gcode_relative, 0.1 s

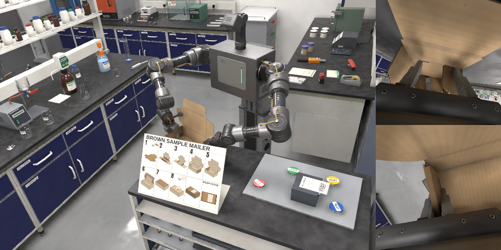R 471 -156 916, -35 -6 -94, 1 100 -6, 12. L 486 87 919, 0 -70 -71, 100 1 0, 66. Base. Camera 1415 1117 1995, -53 -65 -54, -73 68 -9

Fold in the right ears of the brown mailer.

T1 G91 G1 X0.0 Y0.0 Z0.0 A0.0 B0.0 C0.0 S9.0
T2 G91 G1 X-0.4 Y-2.0 Z-0.4 A0.0 B0.0 C0.0 S66.3
